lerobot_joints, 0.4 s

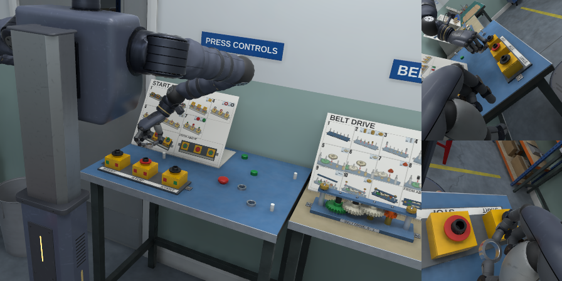R joints 78 23 -114 92 119 -50 -83, 380 -11 94, 0 0 -100, -69 72 0, 16, tips 17 25 107, 18 67 108, 6 44 63, -10 42 56, -22 42 51. L joints 32 72 -48 86 129 -81 -102, 398 360 170, -5 -26 -97, 16 95 -26, 19, tips 15 -23 125, 15 -70 125, 6 -43 74, -10 -41 66, -22 -39 59. Torso joints 789. Camera -843 -676 700, 88 30 -38, 36 -93 8
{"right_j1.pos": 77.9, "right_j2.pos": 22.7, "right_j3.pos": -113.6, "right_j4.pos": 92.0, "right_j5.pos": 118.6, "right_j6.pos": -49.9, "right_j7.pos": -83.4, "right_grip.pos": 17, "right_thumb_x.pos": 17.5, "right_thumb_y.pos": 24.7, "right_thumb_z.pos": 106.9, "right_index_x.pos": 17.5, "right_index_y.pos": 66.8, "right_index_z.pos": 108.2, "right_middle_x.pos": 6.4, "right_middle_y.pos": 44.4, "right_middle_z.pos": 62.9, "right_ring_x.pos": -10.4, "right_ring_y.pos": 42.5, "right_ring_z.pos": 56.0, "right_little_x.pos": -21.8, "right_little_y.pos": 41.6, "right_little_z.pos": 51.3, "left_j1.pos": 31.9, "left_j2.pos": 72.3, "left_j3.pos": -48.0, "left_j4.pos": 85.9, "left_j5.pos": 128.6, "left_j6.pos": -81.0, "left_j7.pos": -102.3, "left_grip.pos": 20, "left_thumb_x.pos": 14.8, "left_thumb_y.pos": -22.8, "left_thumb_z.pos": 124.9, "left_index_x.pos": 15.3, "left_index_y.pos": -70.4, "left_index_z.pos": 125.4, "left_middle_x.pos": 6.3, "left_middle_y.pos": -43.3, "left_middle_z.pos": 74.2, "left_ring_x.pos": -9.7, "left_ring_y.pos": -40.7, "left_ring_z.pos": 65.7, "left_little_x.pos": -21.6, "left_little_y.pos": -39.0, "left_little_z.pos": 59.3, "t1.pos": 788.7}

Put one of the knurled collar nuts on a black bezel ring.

{"right_j1.pos": 77.6, "right_j2.pos": 13.3, "right_j3.pos": -113.0, "right_j4.pos": 85.9, "right_j5.pos": 120.3, "right_j6.pos": -59.3, "right_j7.pos": -93.7, "right_grip.pos": 1, "right_thumb_x.pos": 16.9, "right_thumb_y.pos": 33.6, "right_thumb_z.pos": 103.4, "right_index_x.pos": 19.6, "right_index_y.pos": 55.8, "right_index_z.pos": 103.5, "right_middle_x.pos": 6.4, "right_middle_y.pos": 44.5, "right_middle_z.pos": 62.8, "right_ring_x.pos": -10.2, "right_ring_y.pos": 42.4, "right_ring_z.pos": 55.9, "right_little_x.pos": -21.1, "right_little_y.pos": 40.7, "right_little_z.pos": 52.2, "left_j1.pos": 32.0, "left_j2.pos": 72.5, "left_j3.pos": -47.9, "left_j4.pos": 86.0, "left_j5.pos": 128.7, "left_j6.pos": -81.1, "left_j7.pos": -102.2, "left_grip.pos": 20, "left_thumb_x.pos": 14.9, "left_thumb_y.pos": -22.9, "left_thumb_z.pos": 125.0, "left_index_x.pos": 15.2, "left_index_y.pos": -69.8, "left_index_z.pos": 125.4, "left_middle_x.pos": 6.2, "left_middle_y.pos": -43.4, "left_middle_z.pos": 74.4, "left_ring_x.pos": -9.7, "left_ring_y.pos": -40.5, "left_ring_z.pos": 65.1, "left_little_x.pos": -21.3, "left_little_y.pos": -39.2, "left_little_z.pos": 58.6, "t1.pos": 786.9}
